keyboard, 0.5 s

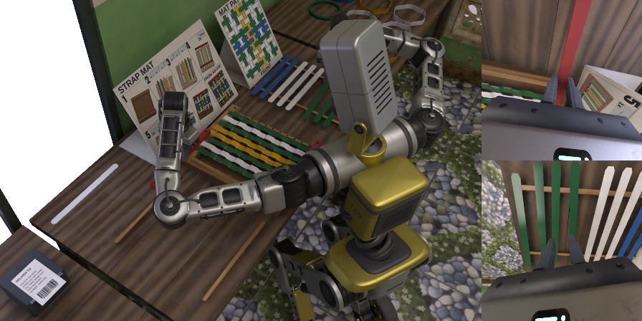R 310 1105 1321, 0 100 -1, -95 0 30, 25. L -173 1109 978, 0 100 0, -83 0 55, 17. Base. Camera 1206, 0 76 65, 100 0 0

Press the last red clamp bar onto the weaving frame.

L> d52 r2 w91 x17
